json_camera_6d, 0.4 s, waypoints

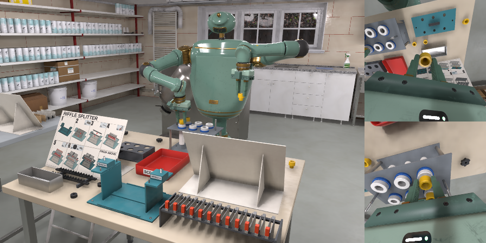R -3 -6 1774, 8 89 44, -90 -13 42, 30. L 301 -143 1577, -1 96 27, 66 21 -72, 30. Base. Camera 663, 1 -96 -27
{"right": {"position": [-0.003, -0.006, 1.774], "rotation": [-0.431, 0.432, -0.792, -0.899, -0.125, 0.420], "gripper": 0.030}, "left": {"position": [0.301, -0.143, 1.577], "rotation": [0.754, -0.170, 0.634, 0.656, 0.210, -0.725], "gripper": 0.030}, "base": [0.000, 0.000, 0.000]}

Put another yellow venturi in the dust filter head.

{"right": {"position": [-0.004, 0.001, 1.776], "rotation": [-0.431, 0.432, -0.792, -0.899, -0.125, 0.420], "gripper": 0.026}, "left": {"position": [0.301, -0.143, 1.577], "rotation": [0.754, -0.169, 0.635, 0.657, 0.210, -0.724], "gripper": 0.026}, "base": [0.000, 0.000, 0.000]}
